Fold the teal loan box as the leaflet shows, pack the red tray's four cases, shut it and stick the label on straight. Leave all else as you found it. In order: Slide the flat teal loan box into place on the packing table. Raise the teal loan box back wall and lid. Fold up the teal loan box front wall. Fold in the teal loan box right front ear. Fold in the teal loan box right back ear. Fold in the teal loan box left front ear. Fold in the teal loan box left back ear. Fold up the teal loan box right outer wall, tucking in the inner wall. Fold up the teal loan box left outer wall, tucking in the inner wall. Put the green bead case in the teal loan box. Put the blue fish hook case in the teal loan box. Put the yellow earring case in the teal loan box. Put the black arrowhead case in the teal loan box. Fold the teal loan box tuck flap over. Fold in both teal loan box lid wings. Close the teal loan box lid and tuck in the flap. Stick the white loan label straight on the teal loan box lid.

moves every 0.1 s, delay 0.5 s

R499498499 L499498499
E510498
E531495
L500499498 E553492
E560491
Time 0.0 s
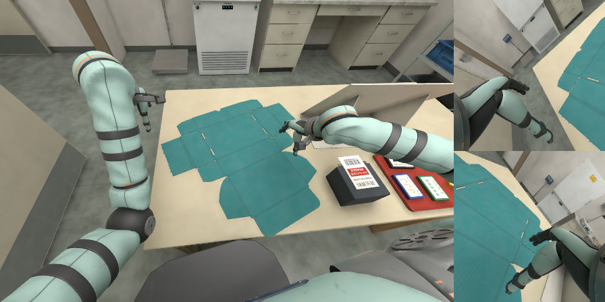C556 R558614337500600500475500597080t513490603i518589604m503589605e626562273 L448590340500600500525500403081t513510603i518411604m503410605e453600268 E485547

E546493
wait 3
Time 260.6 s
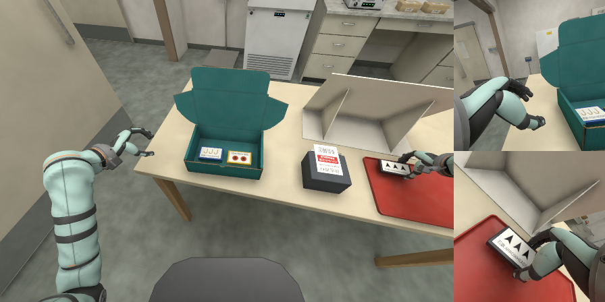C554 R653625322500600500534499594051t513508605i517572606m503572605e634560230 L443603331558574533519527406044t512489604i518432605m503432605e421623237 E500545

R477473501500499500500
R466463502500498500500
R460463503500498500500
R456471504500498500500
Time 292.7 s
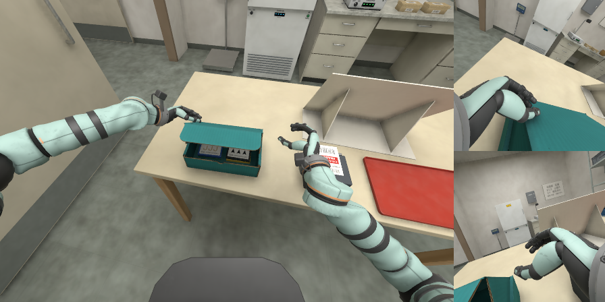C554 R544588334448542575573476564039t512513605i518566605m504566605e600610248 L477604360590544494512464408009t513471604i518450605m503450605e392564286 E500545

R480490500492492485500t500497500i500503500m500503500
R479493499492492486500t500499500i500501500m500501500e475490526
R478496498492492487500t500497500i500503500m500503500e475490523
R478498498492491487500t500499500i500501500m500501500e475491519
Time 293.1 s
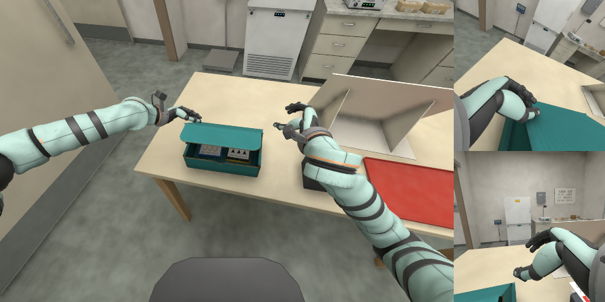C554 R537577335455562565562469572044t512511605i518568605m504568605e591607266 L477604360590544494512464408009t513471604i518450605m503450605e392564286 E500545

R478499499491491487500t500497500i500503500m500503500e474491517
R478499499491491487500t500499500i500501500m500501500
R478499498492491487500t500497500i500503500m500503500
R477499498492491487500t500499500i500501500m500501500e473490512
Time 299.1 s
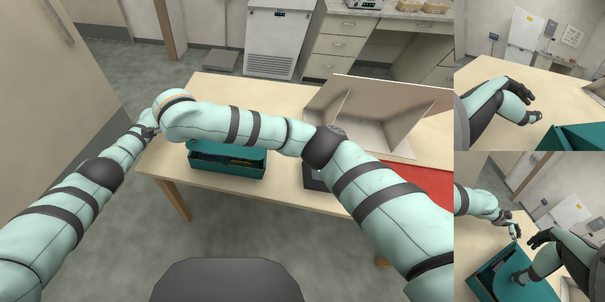C554 R479590335501599516502484599061t513502604i518576605m503576605e551570301 L481625384590543492491500400028t512481605i518440606m503441605e431586294 E500545

hold
R501499498
hold
hold
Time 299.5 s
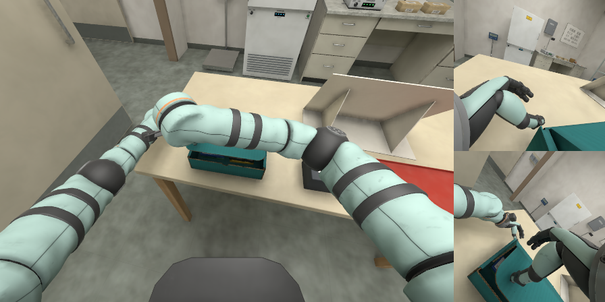C554 R479591334501599516503484599061t513502604i518576605m503576605e551571301 L484625383590544492491500400046t512490605i518431606m503431606e430588293 E500545

hold
L501498497
L501498496
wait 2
R500503499t500499501 L500497496
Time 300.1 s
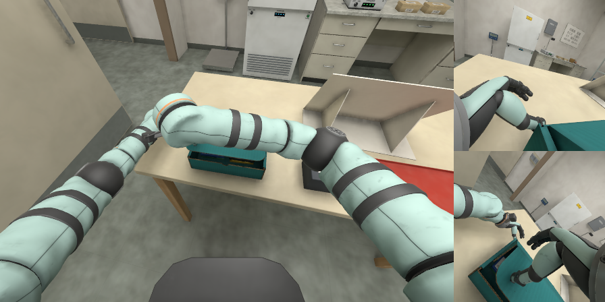C554 R479591334501599516503484599060t513503604i518576605m503576605e551571300 L483625382590544492491500400048t512491605i518430606m503430605e430588293 E500545

R500508499t500498501i500502500m500502500 L500497495
R501511500501500500500t500498500 L499498496
R502512502502500500500t500497500i500503500m500502500 L500498496t501501500
R502512505504500500500
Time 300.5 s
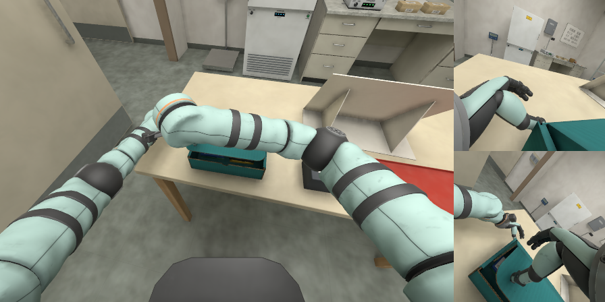C554 R479591334501599516502484599060t513502604i518576605m503576605e551571301 L484625382590544492491500400048t512491605i518430606m503430605e429589292 E500545

R502511507505500500500t500499500i499502500m500502500
R503510509504500500500m500502500 L501498498
R504510510503500500500i500502500m500502500 Lt500503500
R504508511503500500500t500505501i500501500
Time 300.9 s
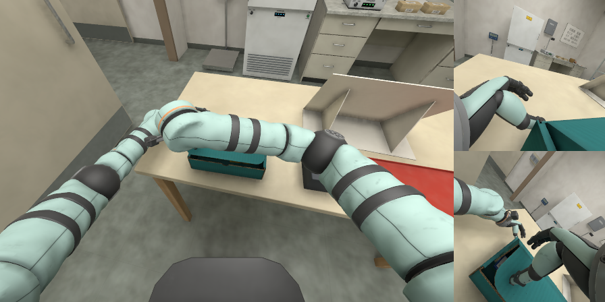C554 R479596334501599517502483599067t512498605i518578605m503578605e552573300 L483625381590544492491500400047t512490605i518430606m503430605e427590291 E500545

R504505511503500500500t500507501 Lt500504500
R503503509503500501500t499509502 Lt500504499
R503503507503500500500t499511502 Lt500504499
R502502504502500500500t499512502
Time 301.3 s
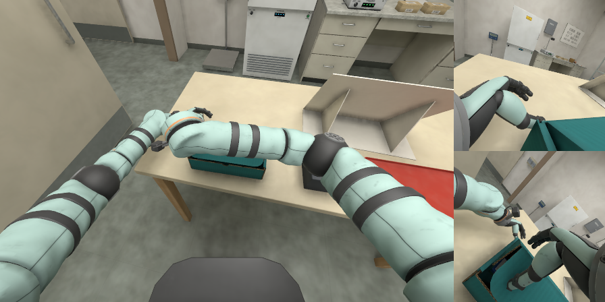C554 R480601339501597522502478597075t513492603i518580605m503580605e553574300 L483625381590544492491500400047t513489605i518430606m503430605e427590292 E500545

Rt499512502 Lt500505500
Rt500511501 Lt500506500
Rt500510501
Rt500510501
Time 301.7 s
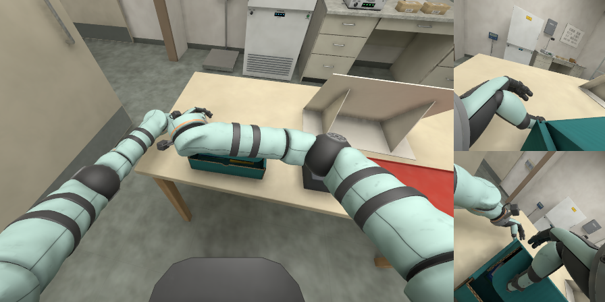C554 R481603343501597525502475597075t513493604i518581605m503581605e554574300 L483625381590544492491500400047t513489604i518430606m503430605e427590292 E500545

Lt500505500
hold
R501498499t501508501
Rt501507501
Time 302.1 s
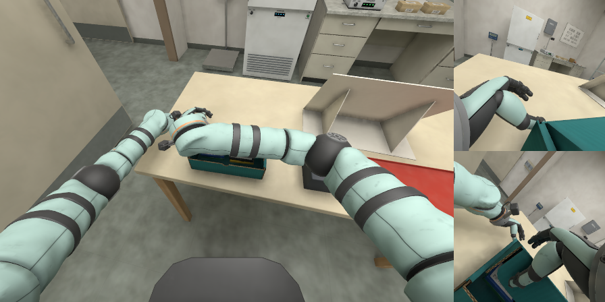C554 R481604343501597526502474597070t512498604i518581605m503581605e554574300 L483625381590544491490500400048t513491604i518430606m503430605e427590292 E500545

R501499499
R501504497502499500500t501506501 Lt501504499
R501509495504499500500
R501508494505499500500t501505501
R501507494505499500500t500504500
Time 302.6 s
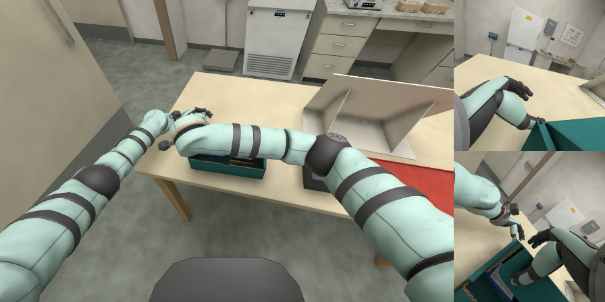C554 R481604343501597526502474597068t512499605i518581605m503581605e554574299 L483625381590544491490500400049t512492605i518430606m503430605e427590292 E500545

R500506494505500501500t500502500 Lt500502500
R500506493505500501500t500501500e500503499
R500505493505500500500t500501500
R500503492504500500500t500498500i500500501m500501500 Lt500501500
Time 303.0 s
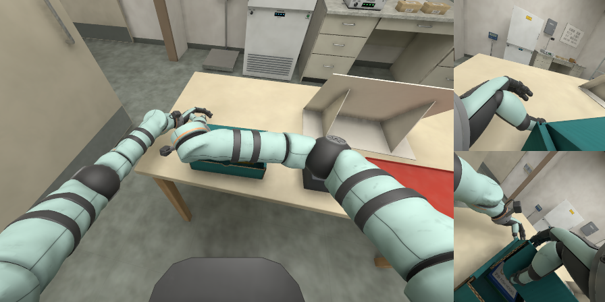C554 R481607341501595530501470595066t513501605i518581605m503581605e555576299 L483625381590544491490500400050t513493604i518430606m503430605e427590291 E500545

R501503483502500500500t499498500i500499501 Lt500500501
R501505474t499497500i500499501m500501500
R501508477t499494499i500502500m500504500 Lt500498500
R500510485498500500500t500494499e499507496 Lt500497500
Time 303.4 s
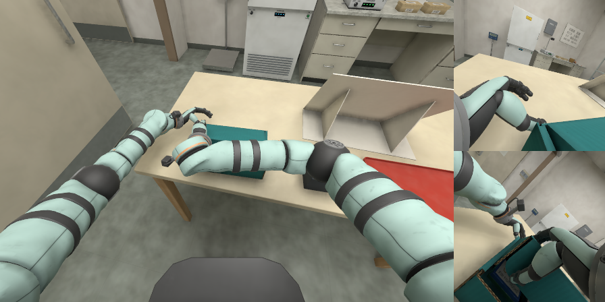C554 R481609339501593537501463593070t513500605i518583605m503583605e555579298 L483625381590544492491500400051t513494604i518430606m503430605e427590291 E500545

R500513491496500500500m500502501e499503498
R500517494495500500500t501495498m500498501e499504498
R500515496495500500500t500499500i500496501e499503499
R500514497495500500500m500497500e500502499
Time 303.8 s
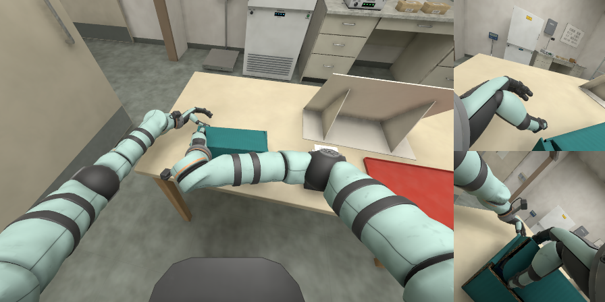C554 R481612331500592539501461592080t512494604i518588604m503588605e555585295 L483625381590544492491500400051t513493605i518430606m503430605e427590291 E500545

R501511498t500501501i500497501e500501499
R501507498m501496501
R501504498
Ri500496501m501494502
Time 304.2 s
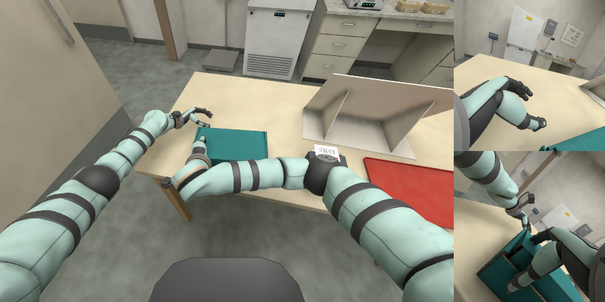C554 R480618329500594534501466594080t513490603i518589604m503591605e555586294 L483625381590544492491500400049t513491605i518430606m503430605e427590292 E500545

Rm501492502
Rm501491502
Ri500495501m500491502
Rm500490502
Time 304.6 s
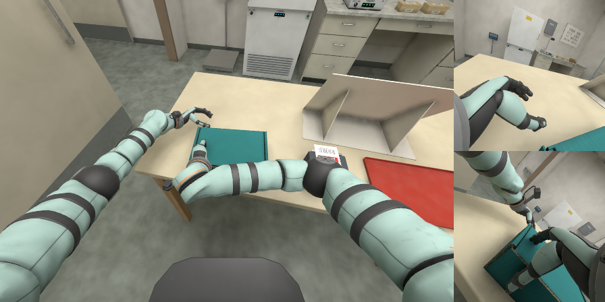C554 R480621329500594533501467594080t513490604i518590604m503593604e555587294 L483625381590544492491500400049t513491605i518430606m503430605e427590292 E500545

R501500499i500494501m500489502 L498497499501501500500t500501500
R502488496i500493502m501488502 L486492500507503501500t500496500i500503500m500502500
R505475493498499500500t500503501i500494503m500491502e505496503 L474486501514506503500t500499500i500501500m500501500
R517471494501495501500i500500501m500499500e522490507 L470484497517507503500t500493499i500505499m500503499
R530476496503491501500t500505501i500499500m500500499e541485508 L471485492517507502500t500499500i500501500m500501500
R538480497503489501500t500507501i500497500e552480506 L476488483517507503500t500501500
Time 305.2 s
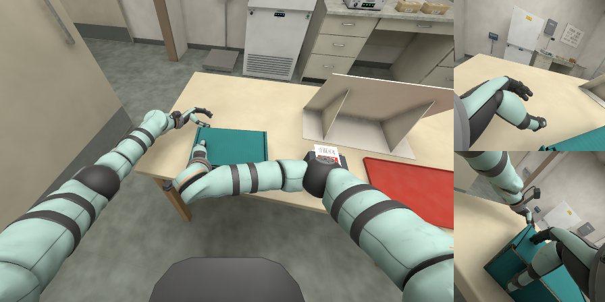C554 R480621329501594533501467594080t513491604i518588604m503592604e555587294 L483625381590544492490500400049t513491605i518430606m503430605e427590292 E500545

R541482499503489502500t500501500i500501499e556476502 L480491474517507503500t500502500
R541484499503489502500t500503499i500498499m500497500e558473497 L482494468517507502500m500501500
R540485500504488501500t500502500i500499500m500498500e558470491 L483495464517507502500t500499500i500501500
R538486508504488501500t500512501i500492501m500495500e556467486 L484495462517508502500
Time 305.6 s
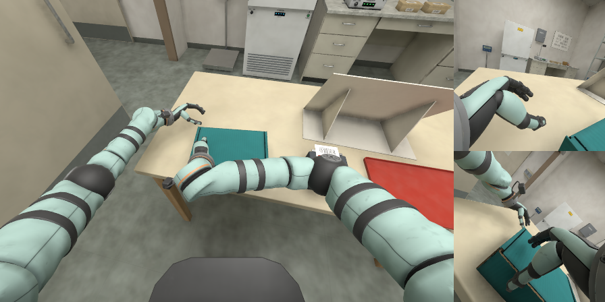C554 R485612326498594534496466594077t513493604i518584606m504583606e565584295 L472620381587548493482520404042t513487604i518434605m503432605e422589290 E500545

R537489514503488502500t500503500i500496500e553467481 L484496462517508502500
R540494514504487502500t500506499i500492499m500491500e551470473 L484496463517508502500i500501500m500501500e483511474
R544497512504487502500t500507499i500491499e550473465 L484496463517508502500
R547500505504487502500t500509500i500490500m500490500e546476459 L484496463516508502500t500494499i500504499m500502499
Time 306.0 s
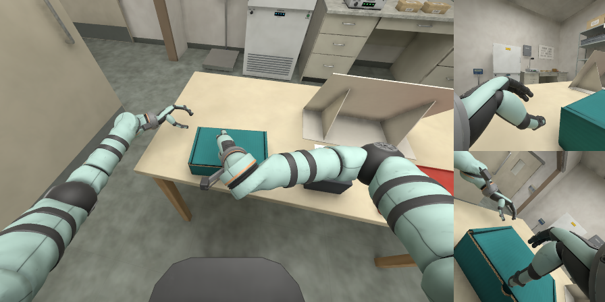C554 R502605326489592537480461590069t513498605i518581605m504581605e590573293 L462618370585553498471544415044t513489604i518433606m503433605e410598278 E500545

R549502497504487502500t500504500i500496500m500498500e542478454 L485496463516508502500t500498500i500502500m500502500
R549502488504487503500t500513498i500492499m500494499e536481450 L485496463516508502500t500494500i500504500m500503500
R547502483504488503500t500502500i500496500m500496500 L484497463516508502500t500501500i500500501m500501500
R542503482504488502500t500505500i500492500m500491500 L484497464516508502500i500499500e499509477
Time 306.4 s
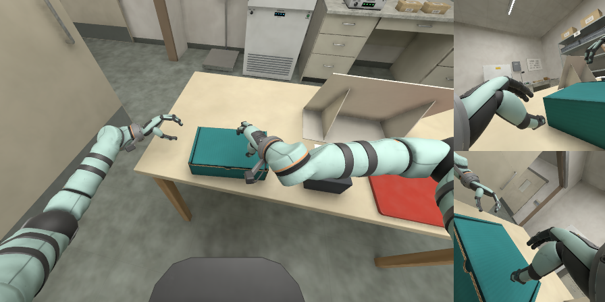C554 R519601332480589540464455582054t513506605i518573605m504574605e612559281 L454616354582557504460563433042t513488605i518434606m503433605e401603264 E500545

R538503484504487502500i500497500m500496500 L484497465516508502500t500501500i500499500m500501500e501510478
R537503490503487502500t500504500i500496500m500495500 L485498466516508502500
R539504496503489501500t500504500i500496500m500495500 L486497467515507502500
R530503498502493501500t500504500 L490497477510505501500
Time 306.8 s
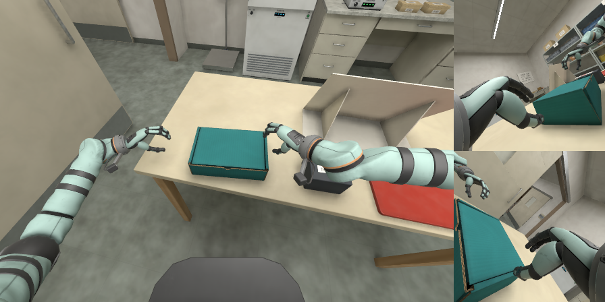C554 R540602329469586541451449570035t513517604i518563605m504566605e628551260 L446615339581558510451575456034t513483604i518437605m503436605e396606252 E500545

R514501499t500504500i500496500m500495500 L497499490
Rt500504500i500496500m500495500
Rt500504500i500496500m500495500
Rt500504500i500496500m500495500
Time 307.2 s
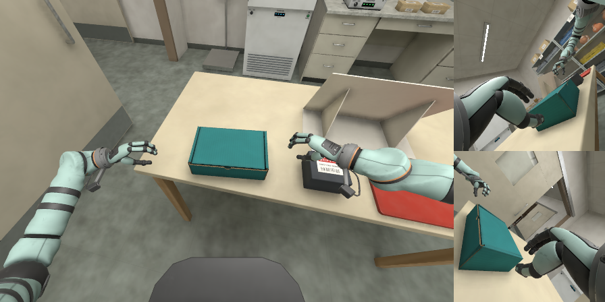C554 R557603323459583538439444557026t513519604i518558605m504560605e634557240 L439614324580558517445581482036t513485604i518436605m503437605e394609242 E500545

Rt500504500i500496500m500495500
Rt499504500i500496500m500496500
R499497499t499505500 L499499500
Rt500505499i500497499m500498499
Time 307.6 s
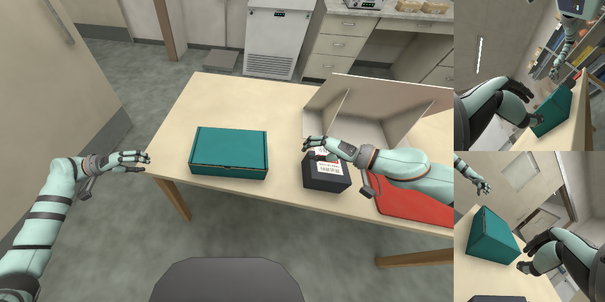C554 R562604323457582537437443553016t513524605i518553605m504553605e634561237 L437614320580557518444582488035t513484604i518436605m503437605e394609240 E500545

Rt500501500i500499500m500499500
Rt500504499i500498500m500499500
Rt501511496i499493497m500496498
R500497499501500500500t500500501i500501500m499500500 L500497499
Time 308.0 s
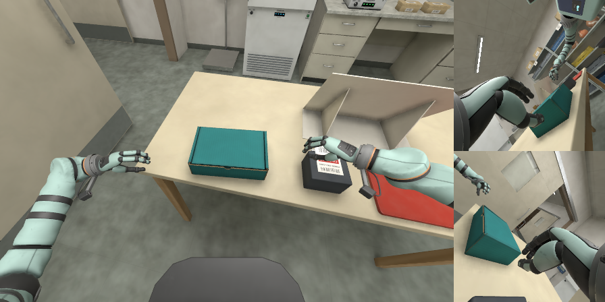C554 R562604323457582537438443553006t513528605i518548605m504548605e634561237 L437614320580557517444582488035t513484604i518436605m503437605e394609241 E500545

R500492498t500497501e500493500 L500492499e502494501
R500484498m500502501e499481501 L500484498501500500500e504486501
R500477498e499474502 L500477498e504479501
R500473498e499471502 L499473498e503477502
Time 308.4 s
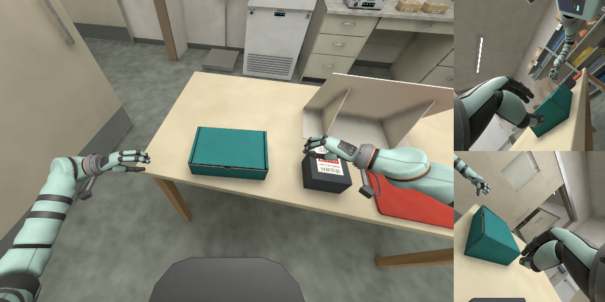C554 R562604323457582537438443554000t513535603i517544604m504546605e634560237 L437614320580557517444582488035t513484604i518436605m503437605e394609241 E500545

R501473499e499471502 L499473499e502477502
R500478499e499476501 L500478500e503478502
R500480499e499478501 L500480500e503479502
R500480500e499478501 L500480499e503479501
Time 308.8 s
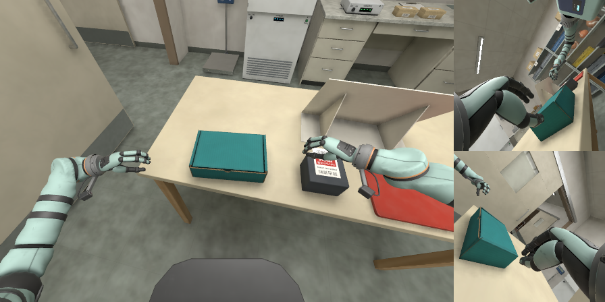C552 R562603326457582538438442553001t513532604i518547605m503546605e634559240 L437614323580557518444582489035t513484604i518436605m503437605e395610243 E500545

R500480499e498478502 L500480499e503479501
R500480499e498477502 L500481499e503479502
R500484499e498481502 L500485499e504480502
R500491499e498487502 L500491499e505485502
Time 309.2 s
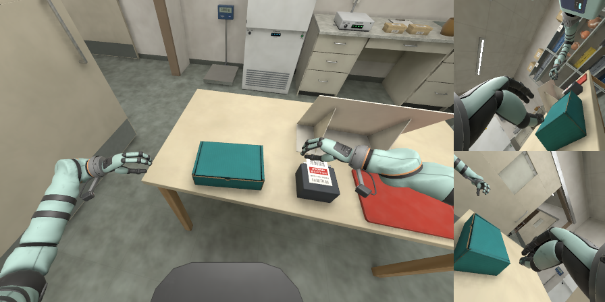C550 R562604331457582538438442553002t513532604i518547605m504546605e634558245 L437614328580557518444582489035t513484604i518436605m503437605e396610249 E500545

L500497499
hold
L500499500499500500500
hold
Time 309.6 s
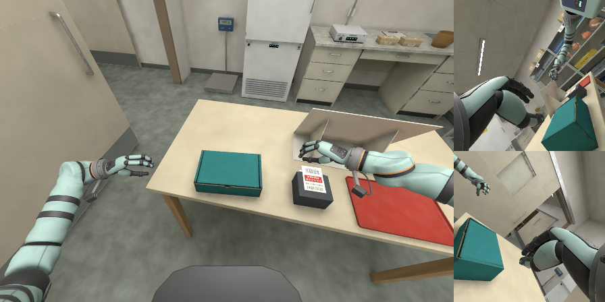C548 R562606335457582538438442553002t513532604i518547605m504546605e633559250 L437616332580557518444582489035t513484604i518436605m503437605e398611253 E500545

hold
B500500498
B502501492
B504503484
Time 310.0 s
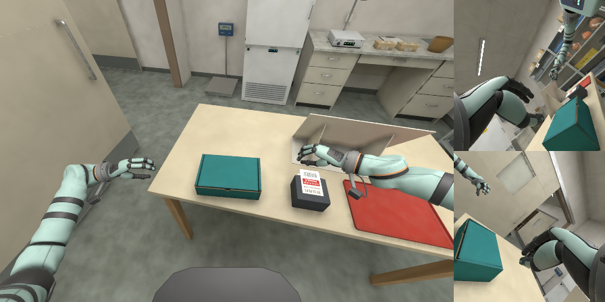C548 R562608336457582538438443553002t513532604i518547605m504546605e633560251 L437618333580557517444582488035t513484604i518436605m503437605e398612254 E500545

B505504476
B507505467
B509507459
B510508452
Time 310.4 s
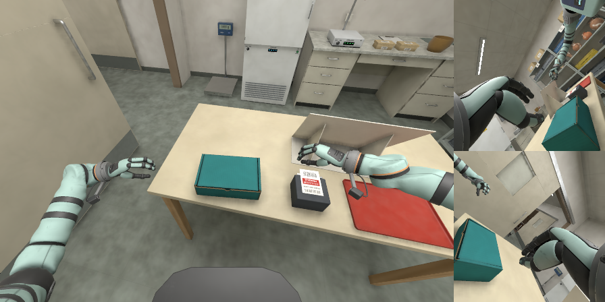C548 R562608336457582538438442553002t513532604i518547605m504546605e633560251 L437618333580557517444582488035t513484604i518436605m503437605e398612255 E500545

B511508446
B513509440
B514510434
R500499500 B515511430
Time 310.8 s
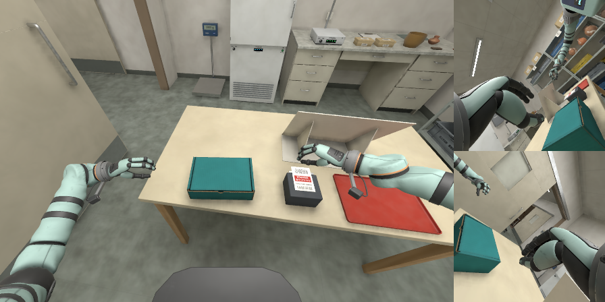C548 R562608336457582538438443553002t513532604i518547605m504546605e633560251 L437618333580557517444582488035t513484604i518436605m503437605e398612254 E500545

B516512426
B517512423
B517512422
B518512420
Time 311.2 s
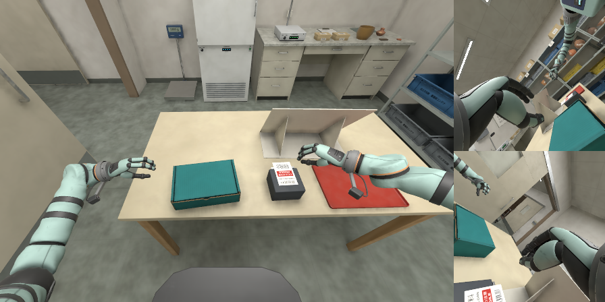C548 R562608336457582538438443553002t513532604i518547605m504546605e633560251 L437618333580557517444582488035t513484604i518436605m503437605e398612255 E500545

B518512419
B517512421
B517512423
B516512425
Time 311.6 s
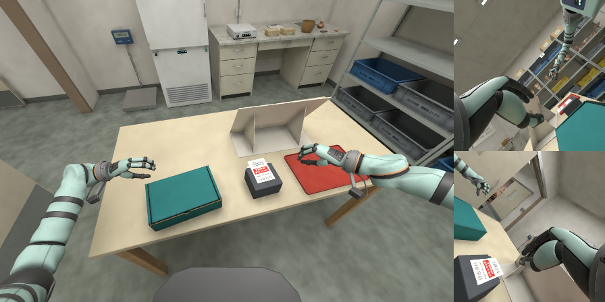C548 R562608336457582538438443553002t513532604i518547605m504546605e633560251 L437618333580557517444582488035t513484604i518436605m503437605e399612254 E500545

B515511428
B515510433
B514509438
B512509443
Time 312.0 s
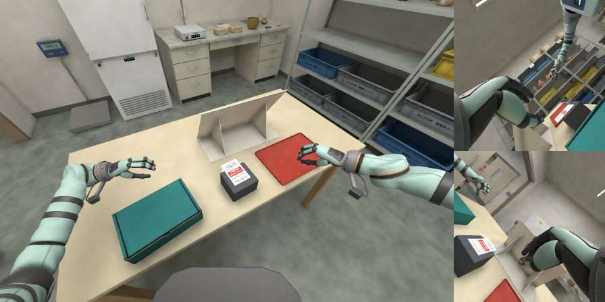C548 R562608336457582538438443553002t513532604i518547605m504546605e633560251 L437618333580557517444582488035t513484604i518436605m503437605e398611254 E500545

B511508450
B509507457
B507506464
B506504472
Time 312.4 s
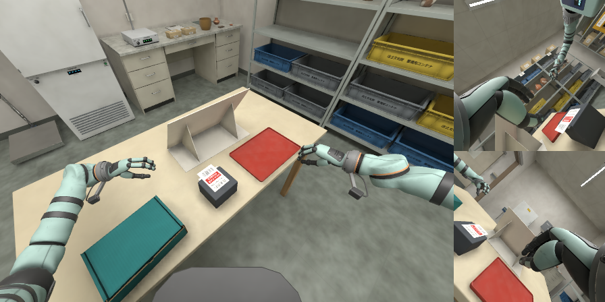C548 R562608336457582538438443553002t513532604i518547605m504546605e633560251 L437618333580557517444582488035t513484604i518436605m503437605e398611254 E500545

B504503481
B502502489
hold
hold
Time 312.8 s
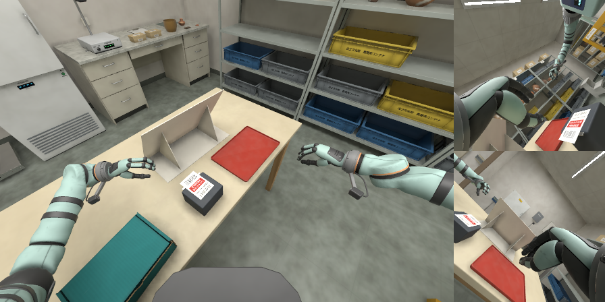C548 R562608336457582538438443553002t513532604i518547605m504546605e633559250 L437618333580557517444582488035t513484604i518436605m503437605e398611254 E500545

L504510504 B500500500
L508523511
L508527513
L508527513
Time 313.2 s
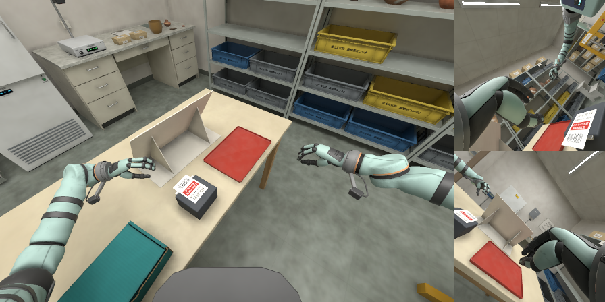C548 R562608336457582538438443553002t513532604i518547605m504546605e633559250 L437618333580557517444582488035t513484604i518436605m503437605e398612254 E500545

L508526512500501501500
L508523511e519500521
L505513506e515501513
L502503501
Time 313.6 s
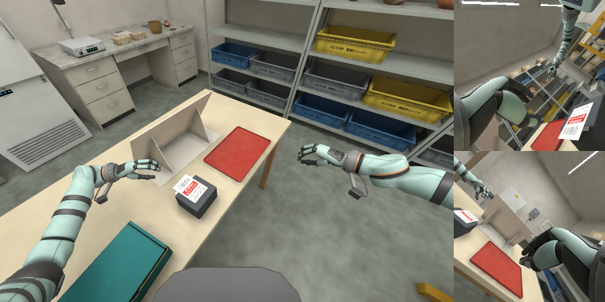C548 R562608336457582538438443553002t513532604i518547605m504546605e633560251 L440626337581557517444582488035t513484604i518436605m503437605e403612259 E500545

hold
hold
hold
L499499499
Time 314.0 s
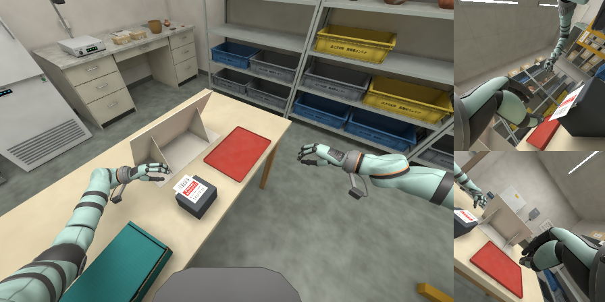C548 R562608336457582538438443553002t513532604i518547605m504546605e633559250 L443636341581557516444582489035t513484604i518436605m503437605e410612267 E500545

L498499500
hold
hold
hold
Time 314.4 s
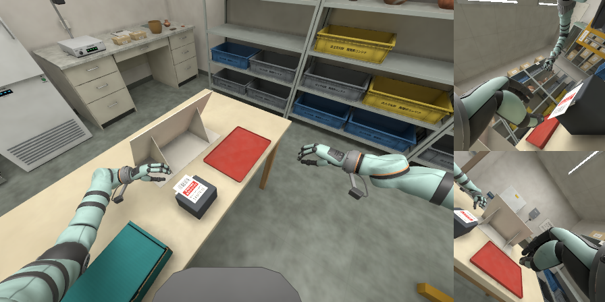C548 R562608336457582538438443553002t513532604i518547605m504546605e633560251 L443636342580557516444582489035t513484604i518436605m503437605e410613267 E500545

L508512502t500498500i500502500m500501500
L517524504t500492499i500506499m500502500
L521523502t500499500i500501500m501500500
L521516498t500494499i500504499m500503499
L520509494t499500500i500501500m500502500
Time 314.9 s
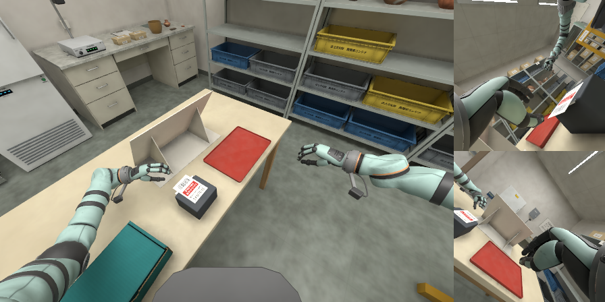C548 R562608336457582538438443553002t513532604i518547605m504546605e633560251 L443637342580557516444582489035t513484604i518436605m503437605e409612267 E500545

L518503492500499500500t500497500i500502500m500501500
L510500494t501491498i500507499m500503500
L503499497t500499500i500501500m500501500
Lt499504501i500498501
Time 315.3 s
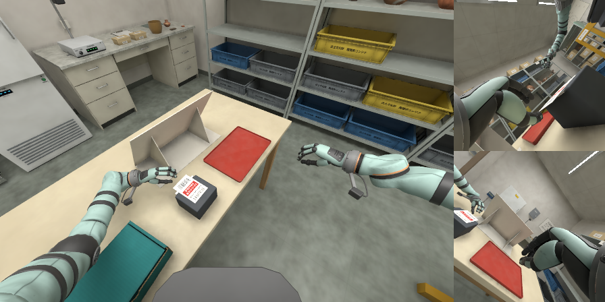C548 R562608336457582538438443553002t513532604i518547605m504546605e633559251 L450646343580557516444582489029t513480604i518440605m503438605e416613271 E500545

Lt499503502i500500501m500502501
Lt500498501i500504501m500504501
Lt500495500i500506500m500505500
Lt500494500i500507500m500506500
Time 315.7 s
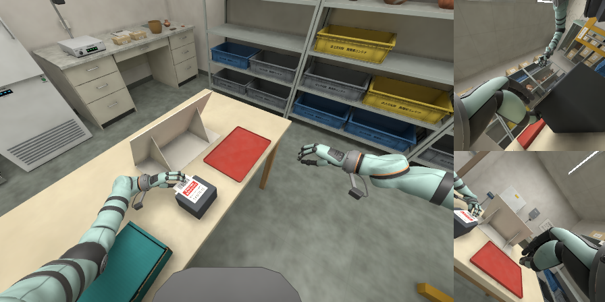C548 R562608336457582538438442553002t513532604i518547605m504546605e633560251 L456648341580557517444582488019t513474603i518445604m503441605e418616267 E500545

Lt500495500i500507500m500506500
Lt500495500i500507500m500505500
Lt500495500i500507500m500506500
Lt500499500i500502499m500506500
